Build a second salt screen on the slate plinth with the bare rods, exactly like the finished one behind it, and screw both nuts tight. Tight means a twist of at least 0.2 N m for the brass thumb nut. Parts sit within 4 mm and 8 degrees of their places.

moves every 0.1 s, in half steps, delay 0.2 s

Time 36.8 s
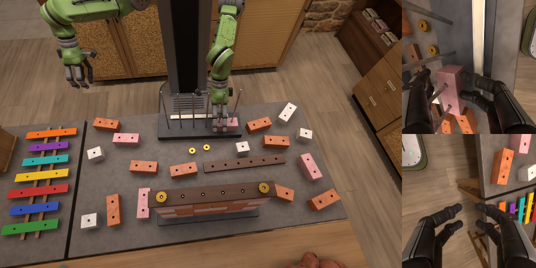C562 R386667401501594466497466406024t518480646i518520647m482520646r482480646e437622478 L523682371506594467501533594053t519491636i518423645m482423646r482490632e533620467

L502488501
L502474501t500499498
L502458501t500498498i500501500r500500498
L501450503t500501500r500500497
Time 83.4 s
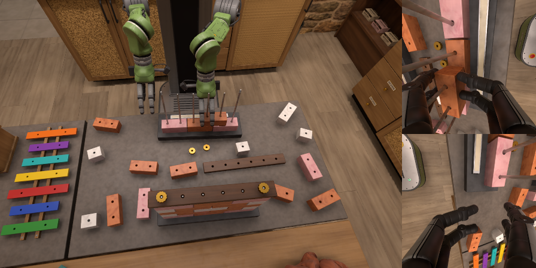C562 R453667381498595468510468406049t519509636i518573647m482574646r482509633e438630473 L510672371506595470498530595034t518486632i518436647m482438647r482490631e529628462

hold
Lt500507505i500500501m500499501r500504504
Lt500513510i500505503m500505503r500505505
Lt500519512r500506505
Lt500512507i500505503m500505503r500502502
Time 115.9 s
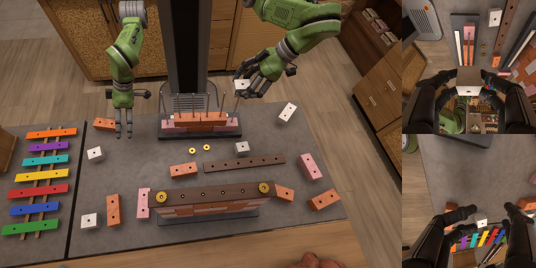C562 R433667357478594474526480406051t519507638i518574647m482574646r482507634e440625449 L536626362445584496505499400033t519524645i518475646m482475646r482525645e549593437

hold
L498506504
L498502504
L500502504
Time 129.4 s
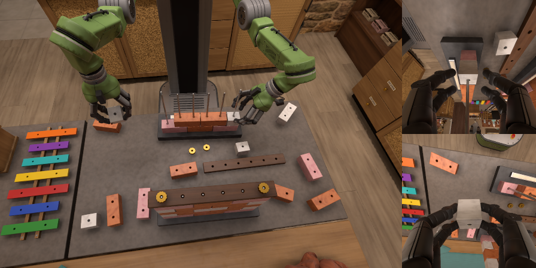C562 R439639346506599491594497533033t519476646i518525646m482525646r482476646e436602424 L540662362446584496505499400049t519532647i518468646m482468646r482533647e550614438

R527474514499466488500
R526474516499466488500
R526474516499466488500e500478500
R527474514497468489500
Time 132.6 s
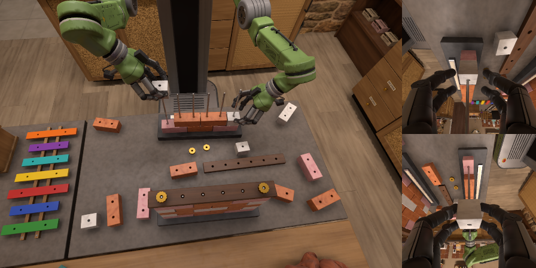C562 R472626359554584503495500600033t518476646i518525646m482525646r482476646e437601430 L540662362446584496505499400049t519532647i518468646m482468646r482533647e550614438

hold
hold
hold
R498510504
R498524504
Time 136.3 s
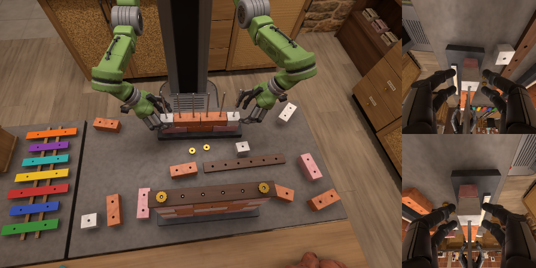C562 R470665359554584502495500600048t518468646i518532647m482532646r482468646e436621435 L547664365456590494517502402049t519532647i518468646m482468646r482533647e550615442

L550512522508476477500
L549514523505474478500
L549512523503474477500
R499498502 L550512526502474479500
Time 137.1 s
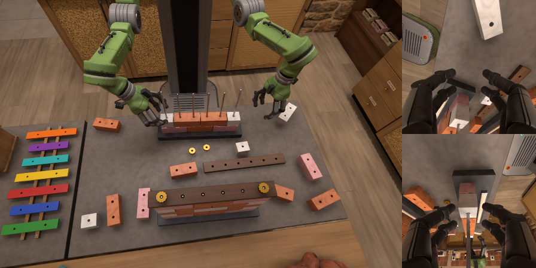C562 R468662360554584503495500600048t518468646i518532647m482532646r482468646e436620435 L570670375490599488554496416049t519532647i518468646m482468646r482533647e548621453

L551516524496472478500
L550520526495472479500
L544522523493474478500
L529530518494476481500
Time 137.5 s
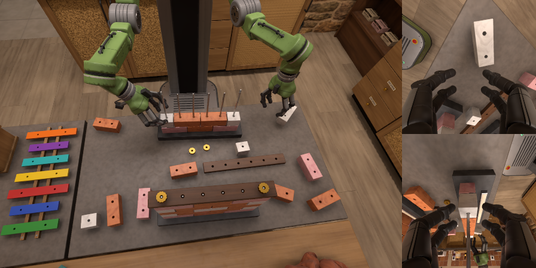C562 R468662359554584503495500600048t518468646i518532647m482532646r482468646e436620435 L582674379508599485569484429049t519532647i518468646m482468646r482533647e546625459

L512534511493480483500
L503524506495488488500
hold
hold
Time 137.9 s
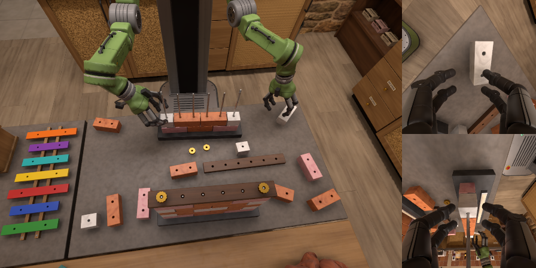C562 R468662359554584503495500600048t518468646i518532647m482532646r482468646e436620435 L587680382521596483576473440049t519532647i518468646m482468646r482533647e544629464

hold
Lt500521500i500508502m500507502r500517501
Lt500516501i500516496m500516496
Lt500513501i500516496m500516496r500517500
Lt500507501i500515495m500515495r500512499
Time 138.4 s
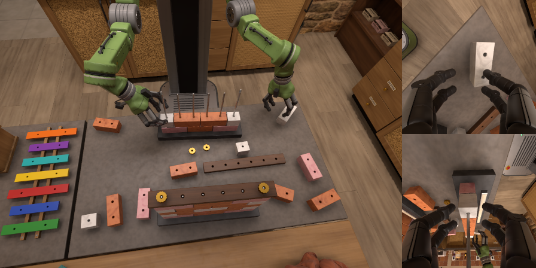C562 R468662359554584503495500600048t518468646i518532647m482532646r482468646e436620435 L587680382522596483576472441057t519544648i518471647m482471647r482541648e543629464

Lt500507501i500515494m500515494r500509500
Lt500508501i500514494m500514494r500507501
Lt500508500i500514493m500513493r500505500
Lt500508500i500512494m500512495r500506500
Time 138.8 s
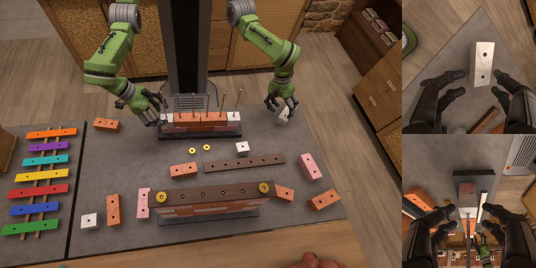C562 R468662359554584503495500600048t518468646i518532647m482532646r482468646e436620435 L587680382522596483576472441048t519555649i518491640m482491640r482556647e543629464

Lt500508499i500511495m500511495r500506500
Lt500508499i500508496m500509496r500505500
Lt500508498r500505499
Lt500507498r500506499
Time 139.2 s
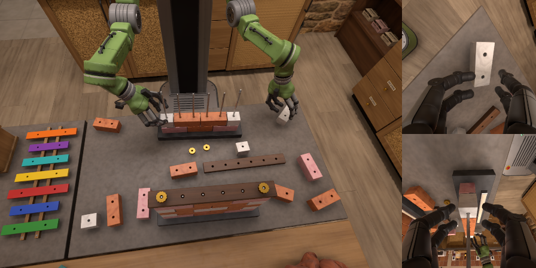C562 R468662359554584503495500600048t518468646i518532647m482532646r482468646e436620435 L587680382522596483576472441044t519565648i518506633m482505633r482564648e543629464

L499500502t500506498
L499510502t500505499
L498522504500498500500r500504500
L498524504t500504499
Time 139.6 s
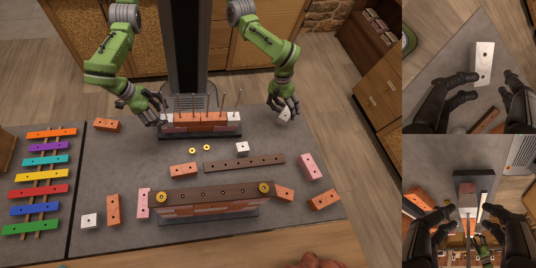C562 R468662359554584503495500600048t518468646i518532647m482532646r482468646e436620435 L587681382522596483576472441049t519574646i518509632m482509632r482570647e543630464

L499524502r500504499
L500526500499500502500t499500500r500503499
L499530502t500498501
L500524500500500500500t500497501
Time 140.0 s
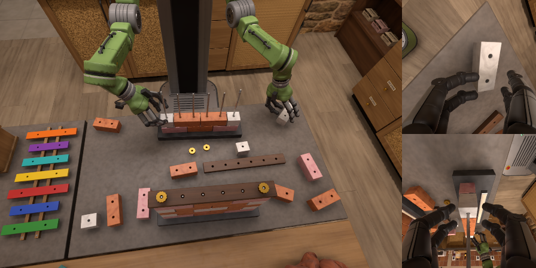C562 R468662359554584503495500600048t518468646i518532647m482532646r482468646e436620435 L586686382522596483576473441054t519579645i518509632m482509632r482574646e543631464

L500516500
L499508502t500499500
hold
hold
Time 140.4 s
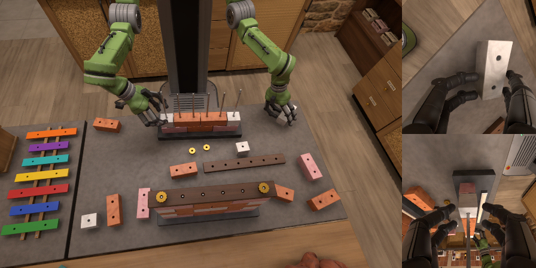C562 R468662359554584503495500600048t518468646i518532647m482532646r482468646e436620435 L586691382521596484576473441051t518576646i518509632m482509632r482576646e543632464

hold
Lt500501499i500506494m500506494r500498500
L499498502t500489504r500487505
Lt500477507i500505494m500505494r500485505
Lt500477507i500503495m500503495r500485504
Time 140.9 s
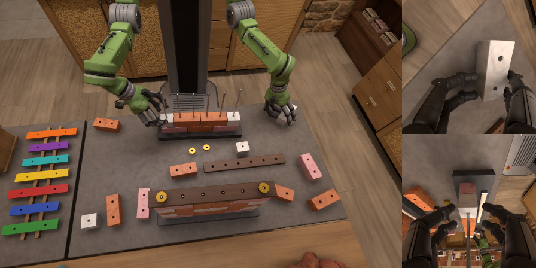C562 R468662359554584503495500600048t518468646i518532647m482532646r482468646e436620435 L586691382521596483576473441048t518576646i518512629m482512629r482574646e543632464

Lt500477505i500504494m500504494r500485503
Lt500477505i500506493r500485503
Lt500477504r500485503
Lt500479504i500508492m500508493r500485503
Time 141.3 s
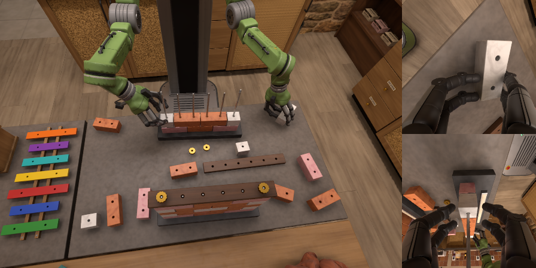C562 R468662359554584503495500600048t518468646i518532647m482532646r482468646e436620435 L587691381522596483576473441038t518564650i518510628m482510628r482564649e543632464

Lm500509492r500485503
Li500510492m500510491r500485502
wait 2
L496500507
L496488507
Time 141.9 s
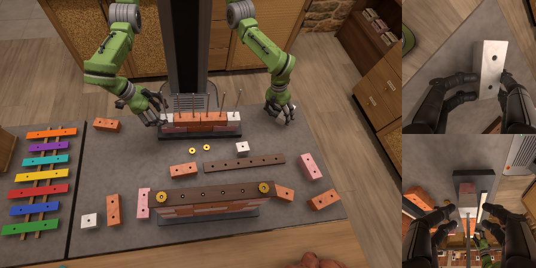C562 R468662359554584503495500600048t518468646i518532647m482532646r482468646e436620435 L587690381522596483576472441042t519565650i518507629m482507629r482559650e543631464

L499472506
L501456503
L501444503
L499442502
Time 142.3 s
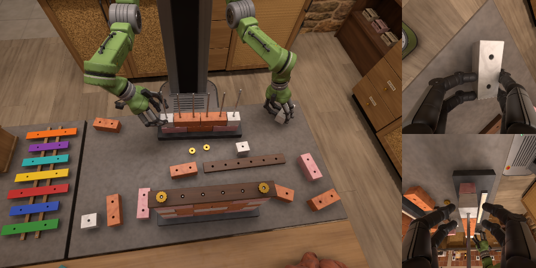C562 R468662359554584503495500600048t518468646i518532647m482532646r482468646e436620435 L587685382521596484576473441040t519562652i518506631m482506630r482557651e543630464

L499458502
hold
hold
hold
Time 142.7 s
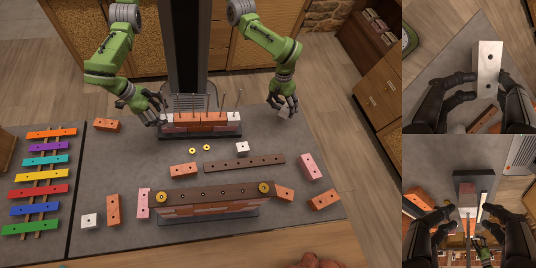C562 R468662359554584503495500600048t518468646i518532647m482532646r482468646e436620435 L586677382521596483576473441040t519561652i518506631m482506630r482557651e544628464

hold
L489466492501508498500
L475434478502516496500
L464418461504522497500
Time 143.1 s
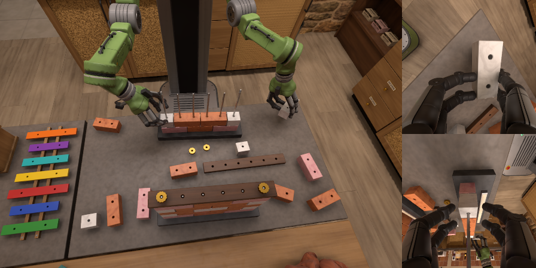C562 R468662359554584503495500600048t518468646i518532647m482532646r482468646e436620435 L586675382521596483575474439040t519561652i518506631m482506630r482557651e544628463

L454418449504524500500
L449418442504524500500
L447418441504524497500
L445420442504526497500
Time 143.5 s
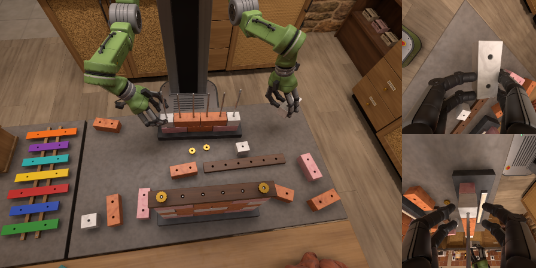C562 R468662359554584503495500600048t518468646i518532647m482532646r482468646e436620435 L577659371519597483564475427040t519561652i518506631m482506630r482557651e544620454

L443422445503526499500
R498498504 L436424453501524498500
L430424461501524498500
L423426475501524498500
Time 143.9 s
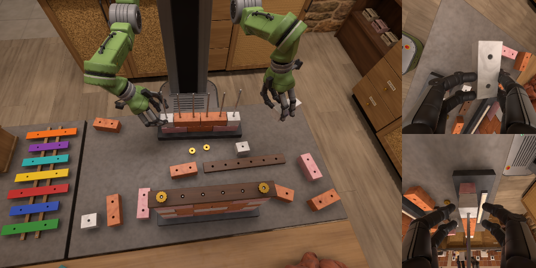C562 R468662359554584503495500600048t518468646i518532647m482532646r482468646e436620435 L564643359517597482549476416040t519561652i518506631m482506630r482557651e542611442

L415428489501524498500
L409434509501524498500
L407440523501524498500
L407450535503526499500
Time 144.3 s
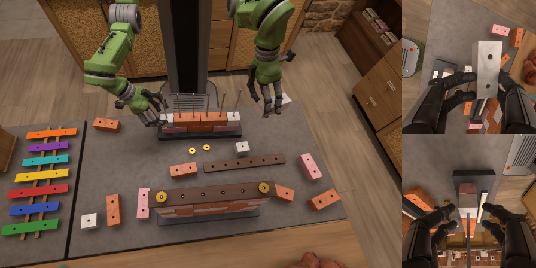C562 R468662359554584503495500600048t518468646i518532647m482532646r482468646e436620435 L546628356515597480533476409040t519561652i518505631m482506630r482557651e536602438

L409458540503526499500
L408466542501524498500
L404476540501524498500
L402488532501520498500
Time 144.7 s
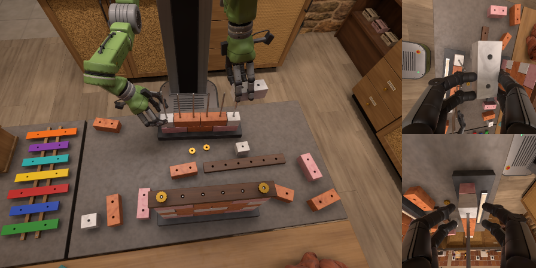C562 R468662359554584503495500600048t518468646i518532647m482532646r482468646e436620435 L526619364512597478515476404040t519561652i518505631m482506630r482557651e529597444

L400502522501516498500
Re499498497 L407518514e464512495
L420530506
L444532503
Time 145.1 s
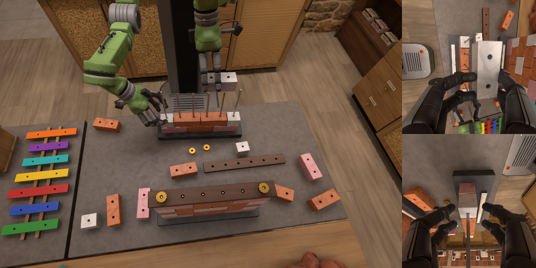C562 R468662359554584503495500600048t518468646i518532647m482532646r482468646e436620435 L505619368511597477503477403040t519561652i518505631m482506630r482557651e522597446

L467526503
L487514504
hold
hold
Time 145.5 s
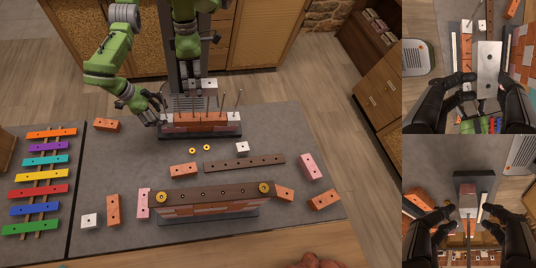C562 R468662359554584503495500600048t518468646i518532647m482532646r482468646e436620435 L497626368511597478503477403040t519561652i518505631m482506630r482557651e518600446

hold
hold
hold
hold
L503496504
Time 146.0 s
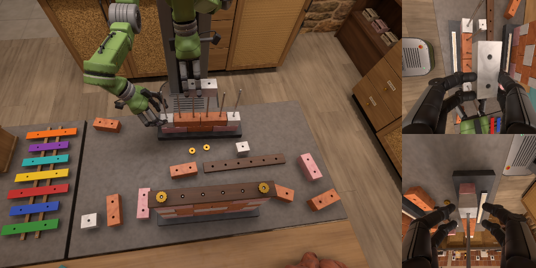C562 R468662359554584503495500600048t518468646i518532647m482532646r482468646e436620435 L497626368510597478503477403040t519561652i518505631m482506630r482557651e519600446

hold
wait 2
L502496501498502499500
L502496501499502497500
L502498501
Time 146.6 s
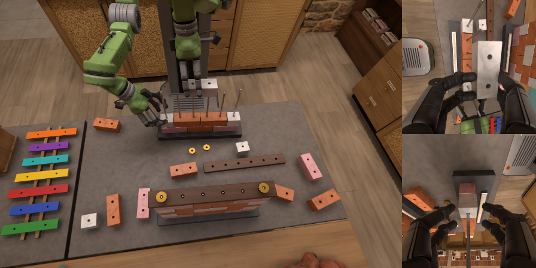C562 R468662359554584503495500600048t518468646i518532647m482532646r482468646e436620435 L497626369510597478503477403040t519561652i518505631m482506630r482557651e519600446

L501502503
L501510503
L501514503
L504510502
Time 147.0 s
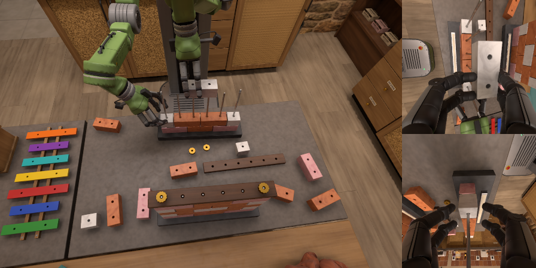C562 R468662359554584503495500600048t518468646i518532647m482532646r482468646e436620435 L497626368511597478502477403040t519561652i518505631m482506630r482557651e519601446

hold
hold
hold
L499508502
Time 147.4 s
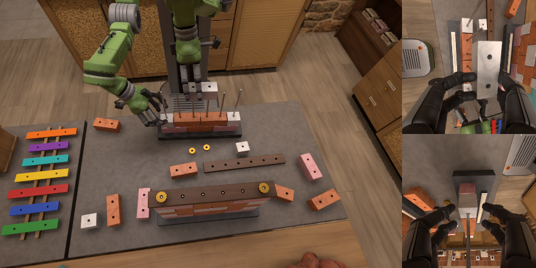C562 R468662359554584503495500600048t518468646i518532647m482532646r482468646e436620435 L497629368511597478502477403039t519561652i518505631m482506630r482557651e519602446

L500522500
L502542501
L502558501
L502580501
L502590501
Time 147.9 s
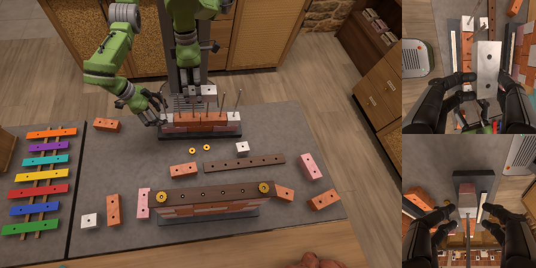C562 R468662360554584503495500600048t518468646i518532647m482532646r482468646e436620435 L497634368511597478502477403039t519561652i518505631m482506630r482557651e519606446

L503584504
L503566504
L501546503
L501530503
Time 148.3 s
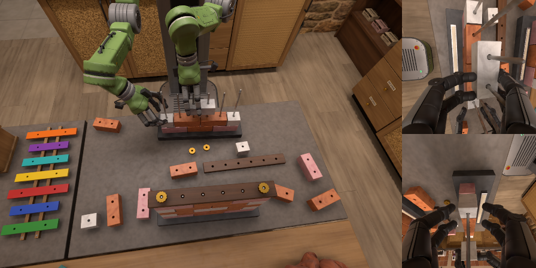C562 R468662359554584503495500600048t518468646i518532647m482532646r482468646e436620435 L498654368511597478502478403039t519560652i518505631m482506630r482557651e521617450

L501518503
L499510502
hold
hold
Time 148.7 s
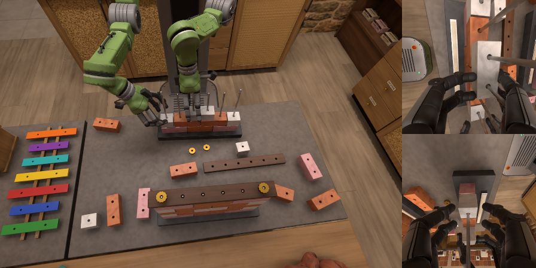C562 R468662359554584503495500600048t518468646i518532647m482532646r482468646e436620435 L498660368511597478502477403039t519561652i518505631m482506630r482557651e521619451

Lt500498501i500501500m500498502r500504500
Lt500503500i500501502m500499503
Lt500505499i500502502m500501503r500504500
Lt499508498i500503502r500504500
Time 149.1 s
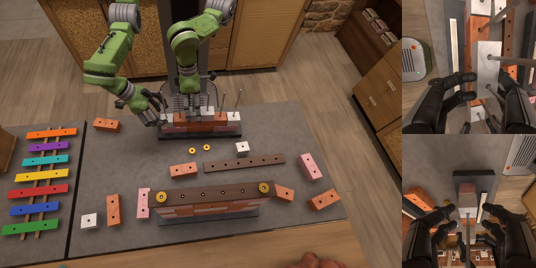C562 R468662359554584503495500600048t518468646i518532647m482532646r482468646e436620435 L497660368511597477502477403042t519563652i518505632m482505631r482560651e521619451

Lt499511496m500501501r500505499
L502500501t499513494i500503499r500505499
Lt500511495i500503497r500505499
Lt501505497i500501496m500500499r500504499
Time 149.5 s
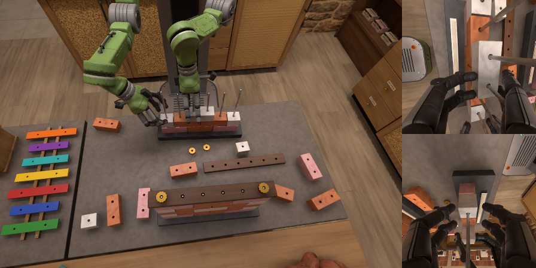C562 R468662360554584503495500600048t518468646i518532647m482532646r482468646e436620435 L497660368511597477502477403052t518575648i518507634m482506633r482565650e521619451

Lt502495502i500499497r500504499
L502500501t502482507r500504499
Lt501478507
Lt500480506
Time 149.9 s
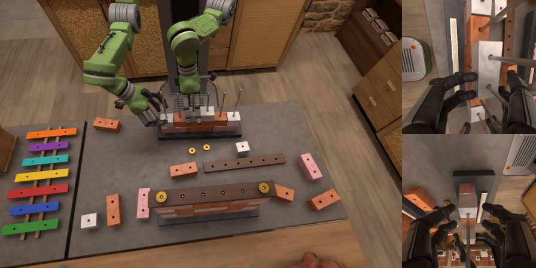C562 R468662359554584503495500600048t518468646i518532647m482532646r482468646e436620435 L498661368511597477502477403051t520573648i518505631m482506633r482571649e521620451

L501496503t499495502i500501501
L500486500t498506499m500500499
L500474500t497513496i500503501
L500460500t497517493i500504500
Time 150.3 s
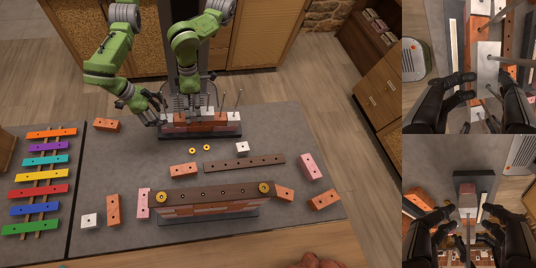C562 R468662359554584503495500600048t518468646i518532647m482532646r482468646e436620435 L498660368511597477502477403042t519562652i518505633m482505633r482572648e521619451

L498452504t499517492i500506498m500502499
L497460510t501511494i500504498m500501500
L498474521t503501499i500499499
L496486538t504488505
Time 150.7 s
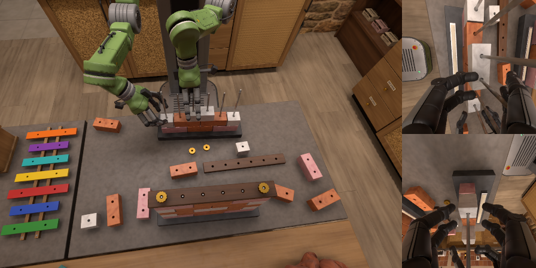C562 R468662359554584503495500600048t518468646i518532647m482532646r482468646e436620435 L497651368511597477502477403057t517582644i518509632m482506632r482572648e520616450

L495494556t504476509
L494498571t503478507i500498500
L495498579t499491502i500499501m500500501r500501499
L497498575t497508497i500500502m500500502
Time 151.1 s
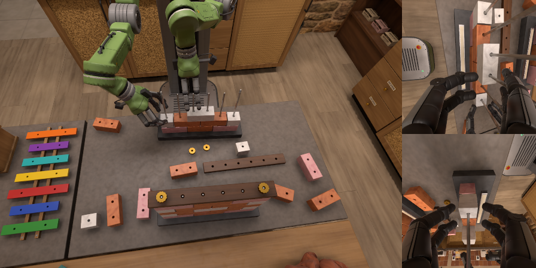C562 R468662359554584503495500600048t518468646i518532647m482532646r482468646e436620435 L496650379511597477502476403038t522561652i518507632m482506632r482572648e523616459

L498498564t497514496m500501502
L500498538t498512496r500501499
L502500514t499509497r500501499
Lt500506497
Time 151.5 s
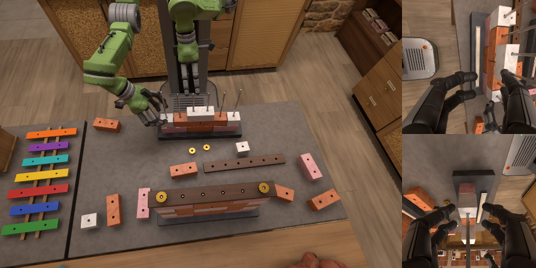C562 R468662360554584503495500600048t518468646i518532647m482532646r482468646e436620435 L496649392511597476502476403049t519571648i518507634m482506634r482573648e526617468

Lt500504498
Li500500501
hold
R482500504500502500500t500498500i500502500m500502500r500498500 L513488496496500500500t500499500
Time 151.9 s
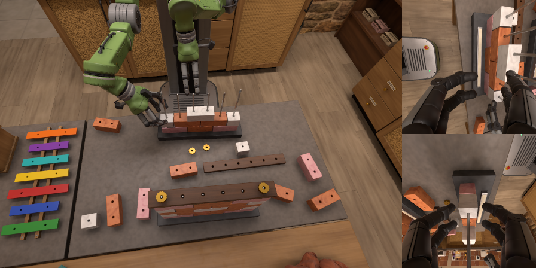C562 R468662359554584503495500600048t518468646i518532647m482532646r482468646e436620435 L496649392511597477502477403055t518577646i518507634m482507634r482574647e526617468

R447506506501504503500 L536468483486502502500t500497501
R418510509500506504500 L556448471478502502500t500497501
R404512511500508504500 L568434466474502502500
R399514508500508504500 L572432461473500504500
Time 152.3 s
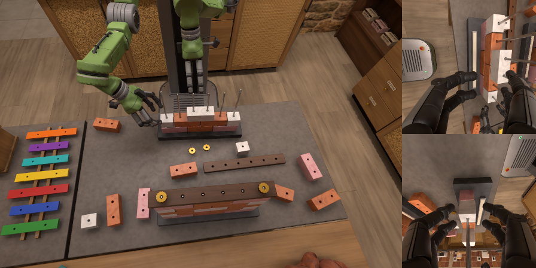C562 R458663360552585501498500600051t518466646i518534647m482534646r482467646e433620436 L503643388510594469502468405053t518575646i518507635m482507634r482574647e528618470

R395514506501508507500 L576436459476498508500
R395514506501508507500 L580444454480496512500
R396514509501508507500e480496499 L583450449484496518500e518504471
R395516511501508507500 L586458443485494524500
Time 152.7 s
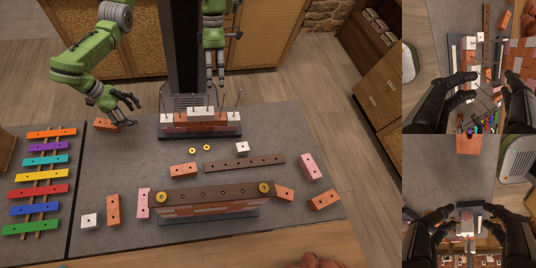C562 R435666362550587498504499600052t518466646i518534647m482534646r482466646e425620437 L518630378504588453505453412052t518574647i518507635m482507634r482574647e532619469

R396516509501508507500 L587468442489494526500t500501500
R401514509499508506500 L588478440494492524500
R409514511499508506500 L587488437499492524500
R427518509499506506500 L583504440503494524500
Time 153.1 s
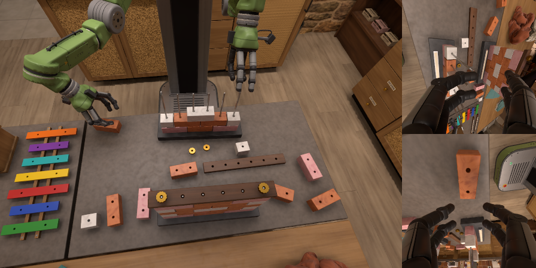C562 R413670363546589496510499599052t518466646i518534647m482534646r482466646e417619436 L537622365490584447518449416052t518575647i518507635m482507634r482574647e537617459

R455524508500504504500 L582524443508494524500
R479520505 L571550460513494523500
R495508502499502502500 L550580483517494523500
L525602509520494522500
